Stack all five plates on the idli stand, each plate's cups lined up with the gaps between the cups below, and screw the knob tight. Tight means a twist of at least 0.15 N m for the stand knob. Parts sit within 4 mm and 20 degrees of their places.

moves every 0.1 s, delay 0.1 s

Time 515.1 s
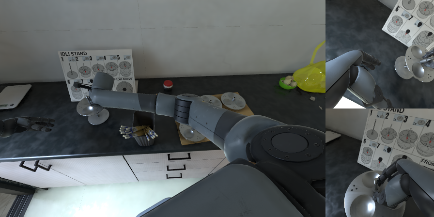C551 R413632370453585477472511595002t517534624i525560624m506545563r486543556e525588322 L379628331580559515552445435096t517513622i529394623m506393625r482393621e378559227

R501506501
R501506501
R501507500
R501507500
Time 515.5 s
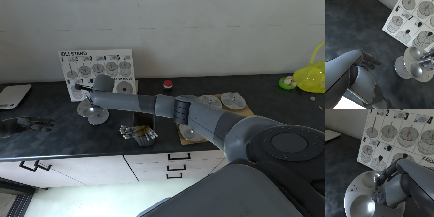C551 R413634370453585477472511595002t516534624i525560624m506545563r486543556e524589322 L379628331580559515552445435096t517513622i529394623m506393625r482393621e378559227

R501506501
R501505501
R501505500
R501506500
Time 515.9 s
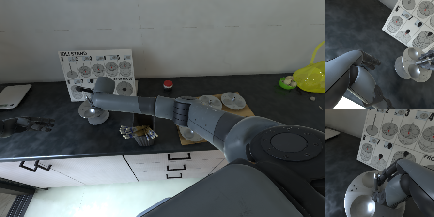C551 R413637370453585477472511595002t516534623i525560624m506545563r486543556e524590321 L379628331580559515552445435096t517513622i529394623m506393625r482393621e378559227

R501506501
R501505501
R501505500
R501506500
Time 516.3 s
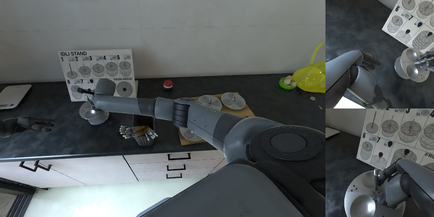C551 R413639370453585477472511595002t516534623i525560624m506545563r486543556e523591320 L379628331580559515552445435096t517513622i529394623m506393625r482393621e378559227

R501506501
R501505501
R501505500
R501506500
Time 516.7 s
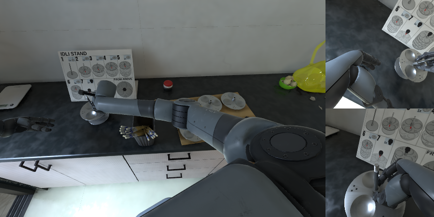C551 R413641370453585477472511595002t516534623i525560624m506545563r486543556e523591319 L379628331580559515552445435096t517513622i529394623m506393625r482393621e378559227

R501506501
R501505501
R501505500
R501506500
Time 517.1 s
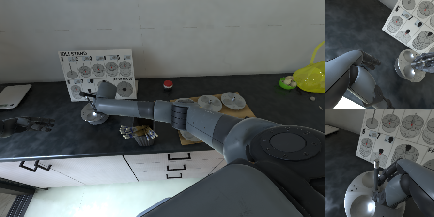C551 R413644370453585477472511595002t516534623i525560624m506545563r486543556e522592319 L379628331580559515552445435096t517513622i529394623m506393625r482393621e378559227

R501506501
R501506501
R501506500
R501506500
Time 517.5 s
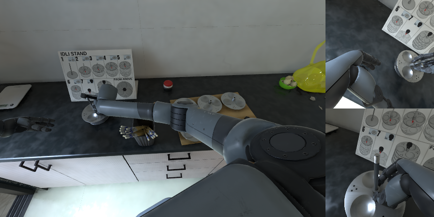C551 R413646370453585477472511595002t516534623i525560624m506545563r486543556e521593318 L379628331580559515552445435096t517513622i529394623m506393625r482393621e378559227

R501506501
R501506501
R501506500
R501506500e499499501
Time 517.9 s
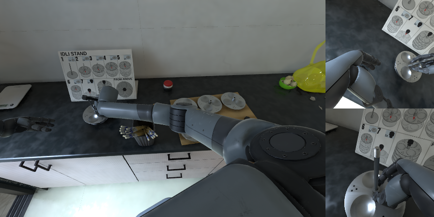C551 R413649370453585477472511595002t516534623i525560624m506545563r486543556e521593317 L379628331580559515552445435096t517513622i529394623m506393625r482393621e378559227

R501505501
R501504501
R501506500
R501498500
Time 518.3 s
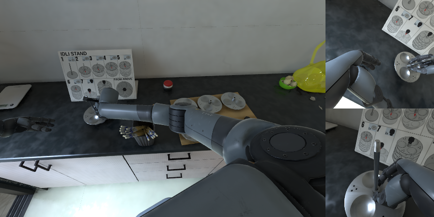C551 R413651370453585477472511595002t516534624i525560624m506545563r486543556e520593317 L379628331580559515552445435096t517513622i529394623m506393625r482393621e378559227

hold
hold
hold
hold
hold
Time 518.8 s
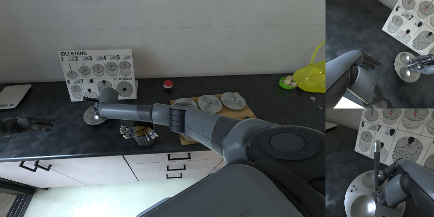C551 R414651370453585477472511595002t516534623i525560624m506545563r486543556e520593317 L379628331580559515552445435096t517513622i529394623m506393625r482393621e378559227

R500499501
R500500501
R500501500t506518494i499483493
R500502500
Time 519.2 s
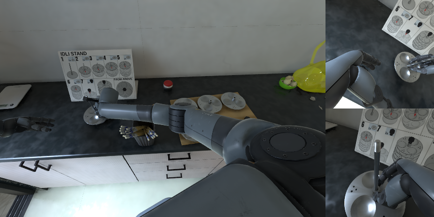C551 R413651370453585477472511595002t516534624i525560624m506545563r486543556e520593317 L379628331580559515552445435096t517513622i529394623m506393625r482393621e378559227

R500503500
R500503500
R500500500
hold
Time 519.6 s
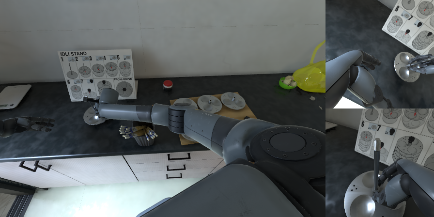C551 R413652370453585477472511595002t517534624i525560624m506545563r486543556e519593317 L379628331580559515552445435096t517513622i529394623m506393625r482393621e378559227

hold
hold
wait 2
Rt503516494i499485494
Rt501508498i499493498
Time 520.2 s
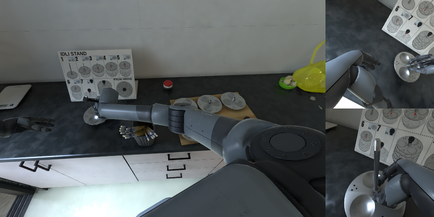C551 R413651370453585477472511595003t517533624i525560625m506545563r486543556e520593317 L379628331580559515552445435096t517513622i529394623m506393625r482393621e378559227

R500500499t500499500i500501500
hold
Rt501498500i500501500
Rt501498500i500501500
Rt500496500i500503500
Rt500490500i501510500m500499505r500498504
R500500500t499488500i501513500m500500506r500499505
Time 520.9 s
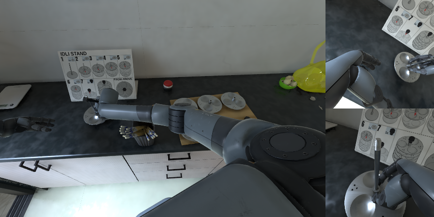C551 R413651370453585477472511595007t517530624i525563625m506545563r486543556e520593316 L379628331580559515552445435096t517513622i529394623m506393625r482393621e378559227

Rt500491500i501508500m500500506r500499505
Rm500500506r500499506
Rm500500505r500499505
Rt500499500m500500504r500499504
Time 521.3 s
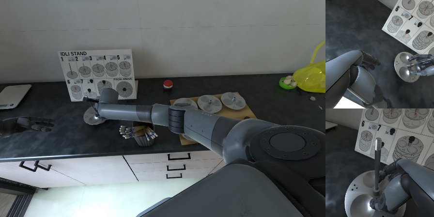C551 R413652370453585477472511595024t517519624i526574625m506544570r487541562e520593316 L379628331580559515552445435096t517513622i529394623m506393625r482393621e378559227

hold
hold
R504494501r500500501
R510489502
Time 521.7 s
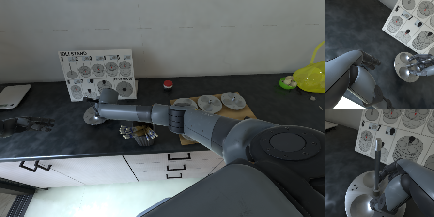C551 R413651370453585477472511595024t517519624i526574625m506544574r487540566e520593316 L379628331580559515552445435096t517513622i529394623m506393625r482393621e378559227

R516483504
R521477505
R526472506
R529468506499499501500
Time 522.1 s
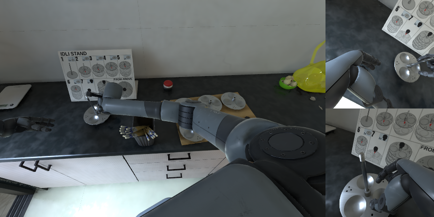C551 R421643372453585477472510596024t517519624i526574625m506544574r487540567e528594320 L379628331580559515552445435096t517513622i529394623m506393625r482393621e378559227

R531464506499498500500e537490514
R532461505500497500500
R534461504500497500500
R536464504
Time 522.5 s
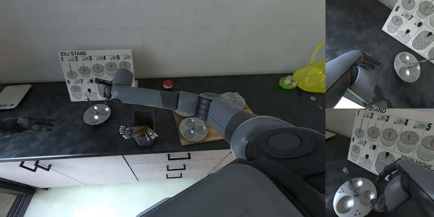C551 R434627374453585476470510595024t517518624i526574625m506544574r487540567e544591325 L379628331580558515552445435096t517513622i529394623m506393625r482393621e378559227

R535469504499497500500
R534474503
R536483502500497500500e534488501
R537491501500496500500
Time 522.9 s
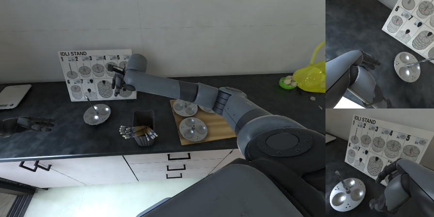C551 R449615375454585475467510594024t517518624i526574625m506544574r487540567e558586327 L379628331580558515552445435096t517513622i529394623m506393625r482393621e378559227

R540497499500494500500
R540499496500493500500
R543501493500493500500
R545502490500494500500
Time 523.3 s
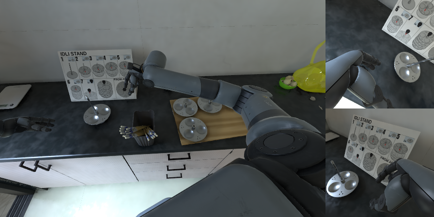C551 R467613374456585472459509591024t517519624i526574625m506544574r487540567e574582325 L379628330580558515552445435096t517513622i529394623m506393625r482393621e378559227

R547502488499494500500
R548501488500493500500
R547501487500493500500
R546501485500493500500
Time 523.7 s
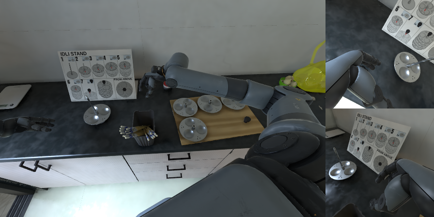C551 R487614369459585468451508587024t517518624i526574625m506544574r487540567e593576317 L379628331580558515552445435096t517513622i529394623m506393625r482393621e378559227

R545502484500493500500
R544503484500493500500e528462477
R542502485499493500500
R543502486499493500500
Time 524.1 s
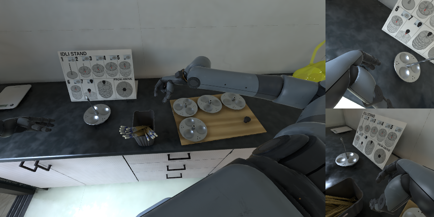C551 R506615363462585465442508581024t517518624i526574625m506544574r487540567e607563306 L379628331580558515552445435096t517513622i529394623m506393625r482393621e378559227

R544506487500494500500
R544511488500495500500
R538513489500496500500
R530512490500497500500e495468495
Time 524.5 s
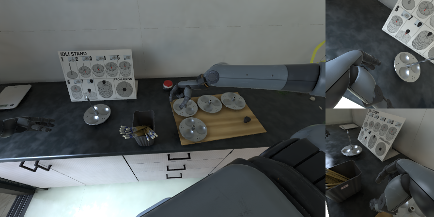C551 R525619357465586462436507576024t517518624i526574625m506544574r487540567e613544297 L379628331580558515552445435096t517513622i529394623m506393625r482393621e378559227

R526512491499497499500e487463503
R526515491499497499500
R531522489500496500500
R534529488500495500500
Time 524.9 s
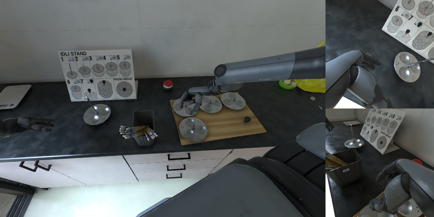C551 R537625353467586461433508574024t517519624i526574625m506544574r487540567e609529297 L379628331580559515552445435096t517513622i529394623m506393625r482393621e378559227

R530533489500495500500
R522534491500495500500
R511531496500496500500
R503527499500497500500
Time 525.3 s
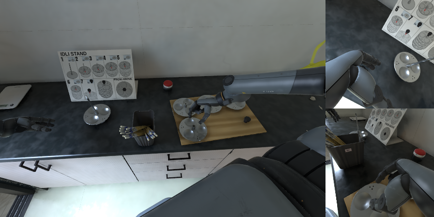C551 R547639349469586458427507568024t517518624i526574625m506544574r487540567e613539295 L379628331580559515553445435096t517513622i529394623m506393625r482393621e378559227

R499522499
R498516499
R499507500
hold
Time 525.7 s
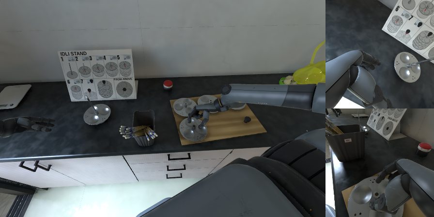C551 R548648348470585457426507567024t517519624i526574625m506544574r487540567e616552293 L379628330580559515552445435096t517513622i529394623m506393625r482393621e378559227

hold
hold
R500502500
R500505500501499500500t500501500i500499500
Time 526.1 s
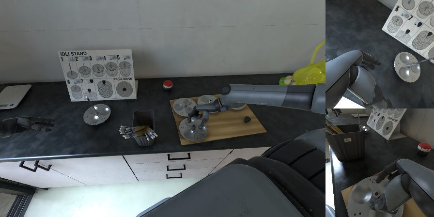C551 R548648348470586458426507567024t517519624i526574625m506544574r487540567e616552293 L379628331580559515552445435096t517513622i529394623m506393625r482393621e378559227

R500507500
R501508500
R501509501500500499500t500501500i500499500
R500509501
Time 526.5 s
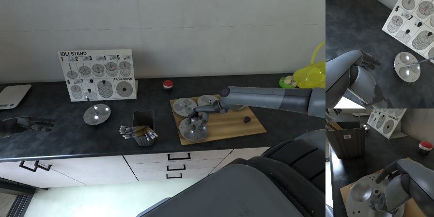C551 R548651349471586458426507567023t517519624i526573625m506544574r487540567e616555293 L379628331580559515552445435096t517513622i529394623m506393625r482393621e378559227

R500508500t500501500i500499500
R500506500
R501503501
hold
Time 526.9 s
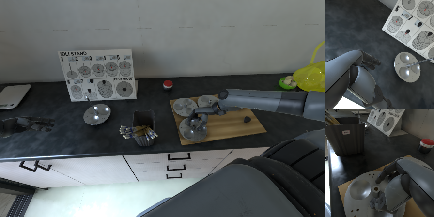C551 R548654349471586458426508567022t517520624i526572625m506544574r487540567e616558293 L379628331580559515552445435096t517513622i529394623m506393625r482393621e378559227

R500500500
Rt500503500i500497500
Rt500505500i500495500
Rt500505500
Rt500505500i500495500
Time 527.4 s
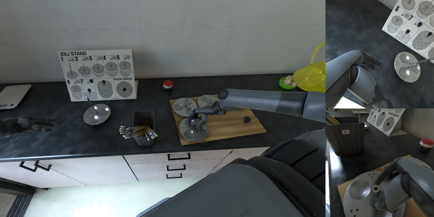C551 R548654349471586458426507567017t517523624i525569625m506544574r487540567e616559293 L379628331580559515552445435096t517513622i529394623m506393625r482393621e378559227

Rt500505500i500495500
Rt500505500i500495500
Rt500505500i500495500
Rt500505500i500495500
